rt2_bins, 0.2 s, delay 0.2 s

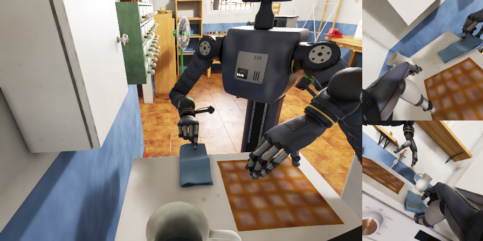R 450 -18 878, 51 49 -71, 50 49 71, 29, tips 15 15 125, 15 75 126, 6 43 74, -10 40 66, -21 39 60. L 498 260 986, 4 -3 -100, -79 62 -5, 96, tips 15 12 123, 21 -106 124, 4 -106 125, -13 -107 122, -28 -104 102. Camera 923 361 1321, -64 -60 -48, -67 74 -2

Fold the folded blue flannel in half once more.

0 126 127 128 128 128 128 209 128 131 128 128 125 128 128 128 128 128 128 128 128 128 128 128 128 128 128 128 128 0 128 128 128 128 128 128 128 128 128 128 128 128 128 128 128
